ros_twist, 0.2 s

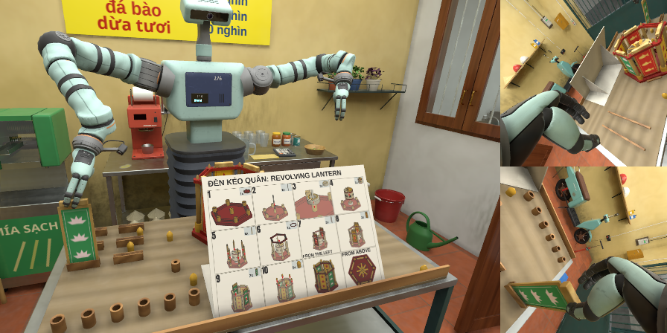R 509 -446 199, 2 -38 -92, 100 -7 5, 34, tips 13 16 104, 18 63 105, 3 63 106. L 410 366 350, 0 0 -100, -87 50 0, 29, tips 12 -19 104, 17 -60 106, 3 -60 105. Base. Camera 1237 -321 510, -87 38 -33, 39 92 3

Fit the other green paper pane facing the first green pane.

right_twist: {linear: {x: 0.004, y: -0.005, z: -0.026}, angular: {x: 0.00, y: 0.00, z: 0.00}}
right_gripper: {position: 0.034}
right_thumb: {thumb_x: 0.000, thumb_y: 0.000, thumb_z: 0.000}
right_index: {index_x: 0.000, index_y: -0.005, index_z: 0.000}
right_middle: {middle_x: 0.000, middle_y: -0.005, middle_z: 0.000}
left_twist: {linear: {x: 0.000, y: 0.000, z: 0.000}, angular: {x: 0.00, y: 0.00, z: 0.00}}
left_gripper: {position: 0.029}
left_thumb: {thumb_x: 0.000, thumb_y: 0.000, thumb_z: 0.000}
left_index: {index_x: 0.000, index_y: 0.000, index_z: 0.000}
left_middle: {middle_x: 0.000, middle_y: 0.000, middle_z: 0.000}
cmd_vel: {linear: {x: 0.000, y: 0.000}, angular: {z: 0.00}}
